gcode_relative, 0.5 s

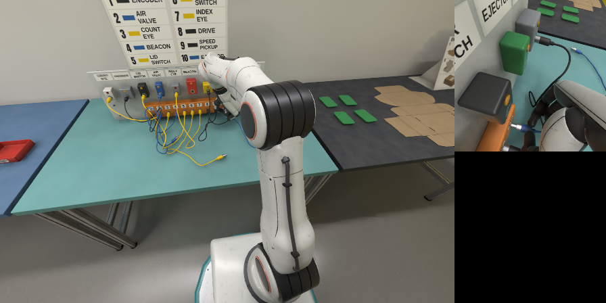R 735 67 887, 36 32 -88, -10 -92 -38, 0, tips 23 50 155, 26 79 157, 9 64 89, -15 61 79, -31 59 72. Base. Head -8 49. Camera 19 146 1407, 65 -9 -75, -14 -99 0

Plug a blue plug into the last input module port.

G91 G1 X-1.5 Y0.0 Z-0.1
